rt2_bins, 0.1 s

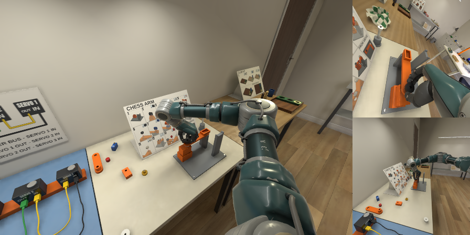R 444 -460 904, 1 0 -100, -57 -82 -1, 23, tips 14 28 124, 24 65 125, 7 66 125, -10 43 56, -22 42 51. Base. Head -44 33. Camera 117 -66 1371, 60 -58 -54, -70 -72 0

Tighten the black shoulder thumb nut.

0 128 128 128 127 128 121 233 128 128 128 128 128 128 128 128 128 128 128 128 128 128 128 128 128 128 128 128
